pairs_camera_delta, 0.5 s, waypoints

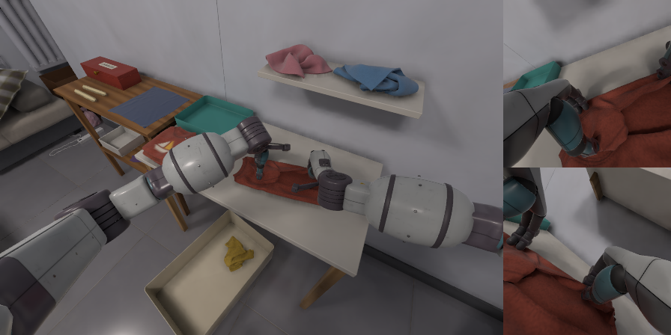R 231 15 804, 7 30 95, 15 -95 29, 0, tips 21 49 154, 30 66 156, 6 62 154. L 33 0 827, -1 75 66, -7 66 -75, 71, tips 21 -12 153, 30 -103 154, 6 -104 154. Base. Head 12 48. Camera 1382, 0 -67 -74

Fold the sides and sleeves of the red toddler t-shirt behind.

R: position x=+0 y=+0 z=+0 thumb thumb_x=+5 thumb_y=+39 thumb_z=-18 index index_x=-1 index_y=-28 index_z=-13 middle middle_x=+1 middle_y=-11 middle_z=-5 | L: position x=-1 y=+7 z=-3 rotation rx=+0.2 ry=+0.1 rz=-0.1 grip=+9 thumb thumb_x=+0 thumb_y=+4 thumb_z=+0 index index_x=+0 index_y=-7 index_z=+0 middle middle_x=+0 middle_y=-7 middle_z=+0 | base forward=+0 left=+0 turn_left=+0.0 | head pan=+0.0 tilt=+0.1
